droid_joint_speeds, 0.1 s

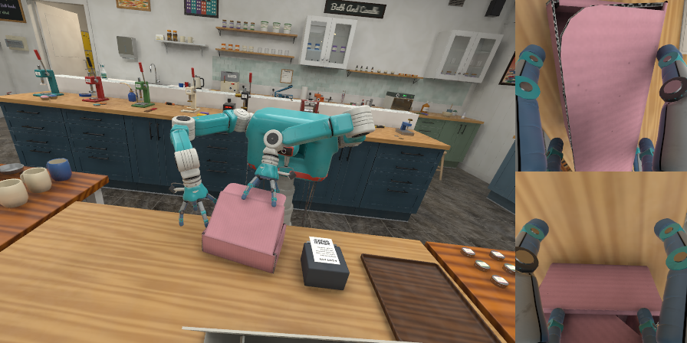R joints 78 52 -74 75 -80 76 82, 561 -233 880, 1 23 -97, -71 69 15, 125, tips 0 -69 124, 70 0 123, 0 69 123, -70 0 124. L joints 114 23 -97 91 -96 67 139, 501 -29 965, 47 -1 -88, 64 70 33, 126, tips 0 72 124, 72 0 123, 0 -73 123, -73 0 123. Torso joints 396. Base. Camera 1190 99 1387, -89 -20 -41, -26 96 9

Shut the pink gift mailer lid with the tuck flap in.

[0.00, 0.00, 0.00, 0.01, 0.00, 0.00, 0.00, 0.02, 0.000, 0.000, 0.000, 0.000, 0.000, 0.000, 0.000, 0.000, 0.000, 0.000, 0.000, 0.000, 0.01, 0.02, 0.21, -0.20, 0.50, 0.21, -0.39, 0.00, 0.000, 0.000, 0.000, 0.000, 0.000, 0.000, 0.000, 0.000, 0.000, 0.000, 0.000, 0.000, 0.000, 0.000, 0.000, 0.00]
